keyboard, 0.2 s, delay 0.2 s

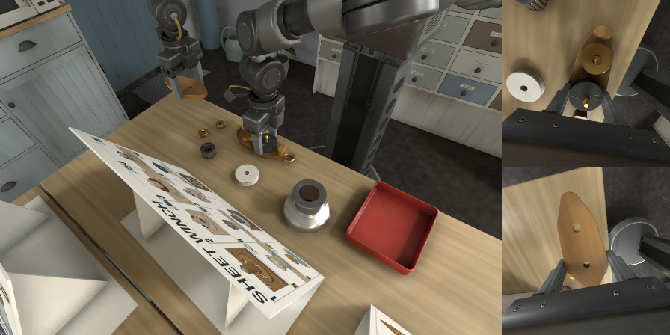R -212 452 672, 0 100 0, 59 0 81, 73. L -3 521 507, 0 100 0, 59 0 81, 56. Base. Camera 546, -6 78 63, 100 8 0

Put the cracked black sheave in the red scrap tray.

R> x10 L> r4 x10
